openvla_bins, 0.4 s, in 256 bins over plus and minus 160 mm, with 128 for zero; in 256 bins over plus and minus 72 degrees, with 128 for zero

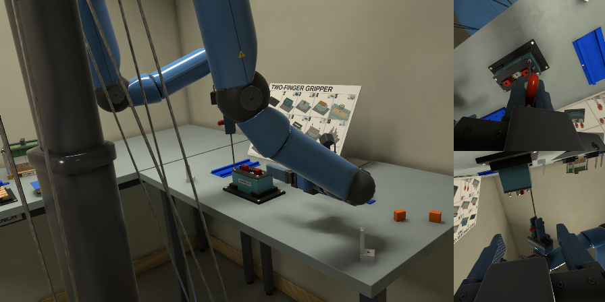R 148 38 990, -55 -17 82, -83 23 -51, 80. L 11 -65 1140, 11 96 27, 9 -28 96, 16. Base. Camera 1238, -10 -96 -27

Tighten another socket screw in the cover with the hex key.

128 128 128 128 128 128 218 128 128 128 131 153 135 24 128 128 128
